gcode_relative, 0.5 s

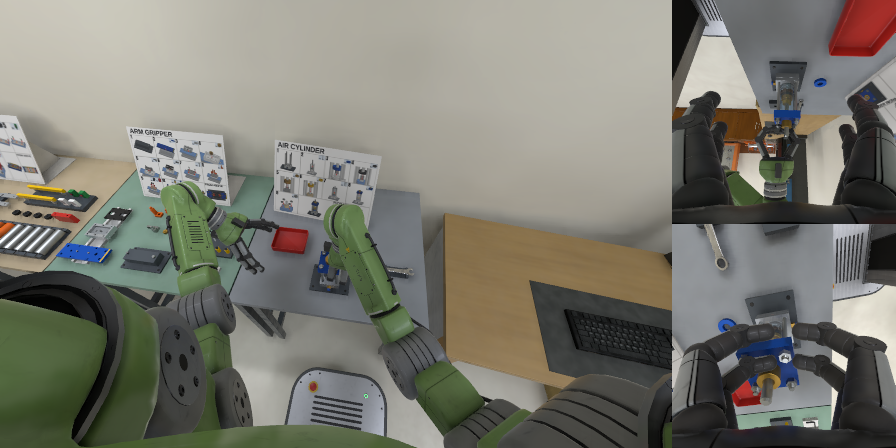R 433 41 150, 0 0 -100, -99 16 0, 15, tips 18 -16 130, 18 15 131, -18 16 131, -18 -16 130. L 449 281 202, 0 -65 -76, 100 0 0, 126, tips 18 74 147, 18 -74 147, -18 -74 147, -18 74 147. Base. Camera 105 12 847, 58 8 -81, 14 -99 0

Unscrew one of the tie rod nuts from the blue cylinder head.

T1 G91 G1 X-11.4 Y8.0 Z0.1 A-0.1 B-0.1 C-44.7 S15.2
